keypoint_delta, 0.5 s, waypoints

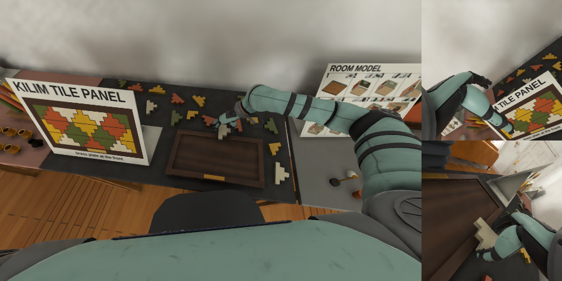R 65 509 323, 0 100 0, -100 0 2, 47, tips 14 10 105, 17 69 105, 3 69 105. L -394 111 253, 0 100 0, 8 0 -100, 81, tips 13 10 103, 18 -89 104, 3 -90 105. Base. Head -5 56. Camera 570, 1 88 47, 100 -1 0

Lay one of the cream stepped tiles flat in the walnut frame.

R533500409475500535530500463t501533491i500478496m501486497 L500500500500499499500500499 B500500500
